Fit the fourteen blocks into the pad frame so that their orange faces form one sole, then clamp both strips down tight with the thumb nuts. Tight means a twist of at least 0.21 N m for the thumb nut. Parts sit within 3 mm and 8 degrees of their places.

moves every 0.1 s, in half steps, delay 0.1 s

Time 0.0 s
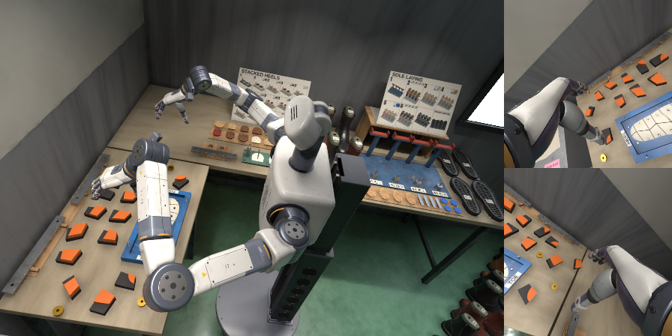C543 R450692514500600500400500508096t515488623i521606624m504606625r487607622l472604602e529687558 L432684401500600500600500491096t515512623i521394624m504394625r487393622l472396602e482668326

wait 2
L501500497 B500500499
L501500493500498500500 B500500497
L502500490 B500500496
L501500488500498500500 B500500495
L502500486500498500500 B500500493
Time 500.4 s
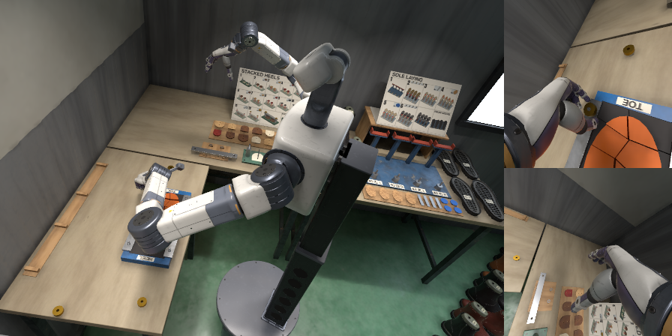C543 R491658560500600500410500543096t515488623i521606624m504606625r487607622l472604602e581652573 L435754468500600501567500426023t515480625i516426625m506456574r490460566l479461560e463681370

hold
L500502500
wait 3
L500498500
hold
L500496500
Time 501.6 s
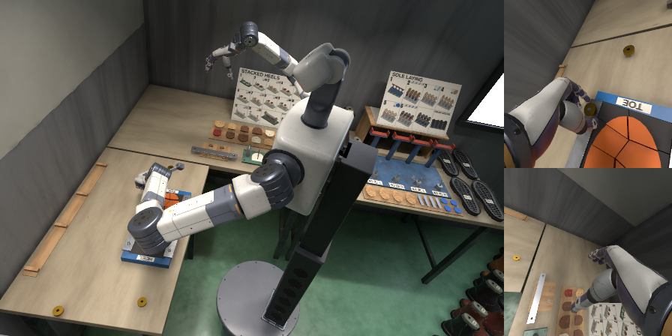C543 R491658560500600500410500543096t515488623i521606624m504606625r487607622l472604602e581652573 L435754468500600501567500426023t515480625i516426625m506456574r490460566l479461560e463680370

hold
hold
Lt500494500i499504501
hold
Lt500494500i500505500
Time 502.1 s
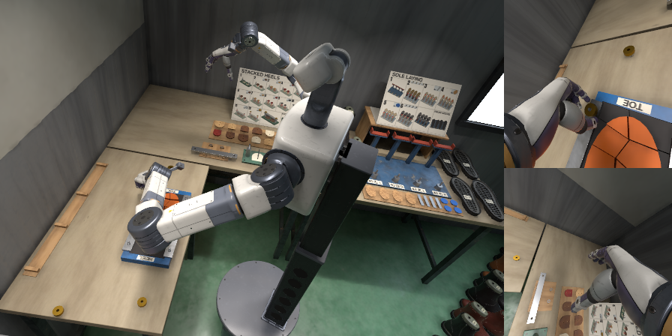C543 R491658560500600500410500543096t515488623i521606624m504606625r487607622l472604602e581652573 L435753468500600501567500426018t515476625i515429626m506456574r490460566l479461560e463680370

Lt500499500i500508500
hold
Li500504500
Lt501493499i501506498r500500499
Lt501488497i502510496m500500497r500500497l500500498
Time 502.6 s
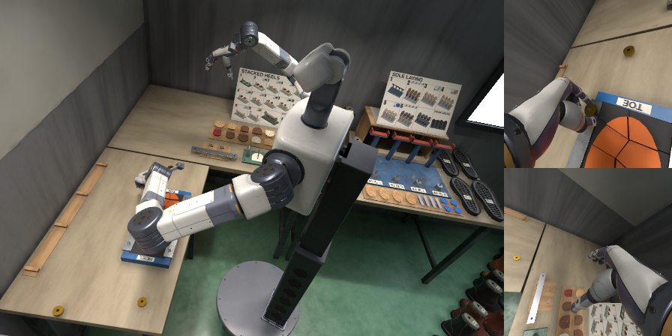C543 R491659560500600500410500543096t515488623i521606624m504606625r487607622l472604602e581652573 L435753468500600501567500426016t515476625i515434626m506456574r490460566l479461560e463680370

Lt501484496i502514495l500500497
Lm500500497r500500497
Lt501488497i501511497m500500497r500500497l501500497
Lt500492498i500507498m500500497r500500497
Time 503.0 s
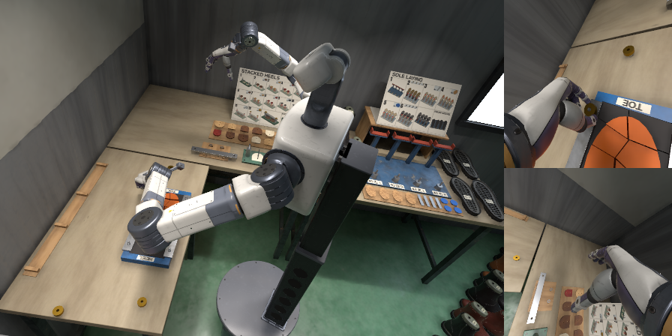C543 R491658560500600500410500543096t515488623i521606624m504606625r487607622l472604602e581652573 L435754468500600501567500426013t515474624i515434625m506456570r490460562l479461556e463680370

Lt500494499i500506499m500500497r500500497l500500498
Lm500500497l500499498
Lr500499498
Ll500499499
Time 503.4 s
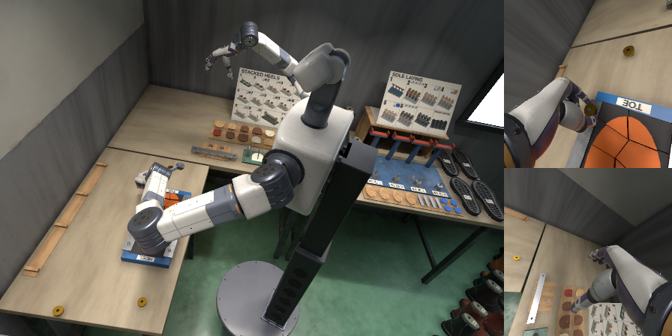C543 R491658560500600500410500543096t515488623i521606624m504606625r487607622l472604602e581652573 L435754468500600501567500426014t515474625i515434626m506456566r490459559l479460553e463680370

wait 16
Lt500496499i500503499
Lt500499500i500501500
Lt500502500i500498500
Lt500504500i500496500
Lt500504500
Lt500502500i500497500m500500501r500500501l500500501
Li500499500m500500504r500500502
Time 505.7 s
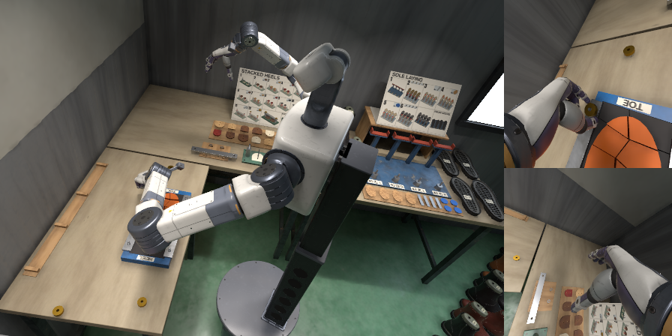C543 R491658560500600500410500543096t515488623i521606624m504606625r487607622l472604602e581652573 L435753468500600501567500426021t515478625i515429626m506456566r490459559l479459553e463680370

Lt500499500m500500506l500501502
Lm500500502r500500502
Li500501500m500500502r500500502l500500502
Lm500500502r500500502l500500502
Lr500500502
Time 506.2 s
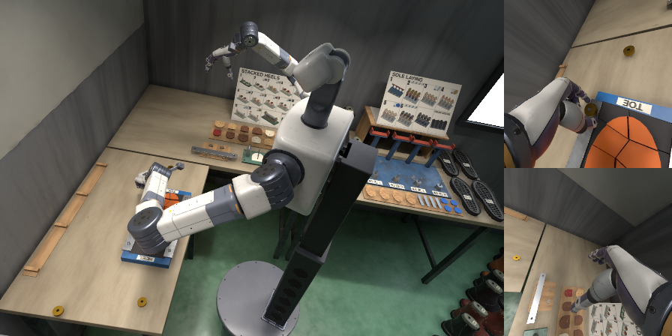C543 R491658560500600500410500543096t515488623i521606624m504606625r487607622l472604602e581652573 L435753468500600501567500426020t515478625i515429626m506457572r490459562l478460557e463680370

Lm500500502r500500502l500500502
Lm500500502r500500502
Lr500500502l500500502
Lr500501502l501501502
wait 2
L500500500500488500500
